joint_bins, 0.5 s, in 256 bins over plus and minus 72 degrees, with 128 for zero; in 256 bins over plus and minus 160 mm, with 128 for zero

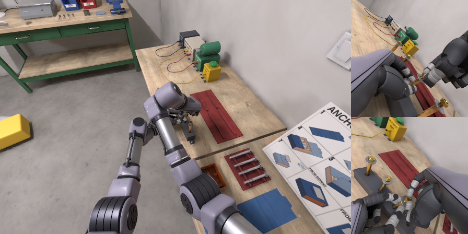R joints 50 -19 58 -49 -99 70, 655 -193 900, 0 1 -100, 37 -93 -1, 1, tips 15 34 108, 22 56 109, 5 45 63, -12 42 56, -27 39 51. L joints 52 -19 33 72 -51 -4, 662 -184 871, -24 -96 -16, -97 25 0, 5, tips 15 -36 124, 21 -56 125, 5 -56 125, -12 -43 56, -28 -41 51. Torso joints 350. Base. Head -16 52. Camera 233 -20 1457, 60 -17 -78, -27 -96 0

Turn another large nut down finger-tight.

147 130 92 136 112 179 0 128 128 128 128 128 128 128 128 128 128 128 128 128 129 127 128 128 128 128 128 128 0 128 128 128 128 128 128 128 128 128 128 128 128 128 128 128 128 128 128 128 128 128
